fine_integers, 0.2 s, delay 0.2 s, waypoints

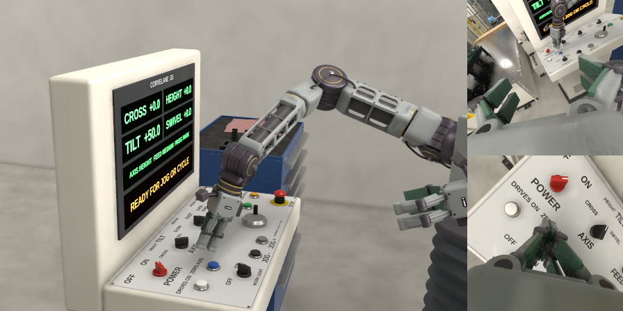R 688 -420 73, 34 -8 -94, -25 -97 -1, 0. L 488 9 290, 54 -75 -39, -83 -54 -12, 112. Camera 1265 665 679, -49 -82 -29, -86 50 3
68835,-41980,7315,30365,-3863,5469,0,48753,927,28952,19783,-11785,14014,11198

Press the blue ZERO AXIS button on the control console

67987,-41497,10315,30362,-3866,5470,4000,48750,894,28998,19769,-11782,14033,11200
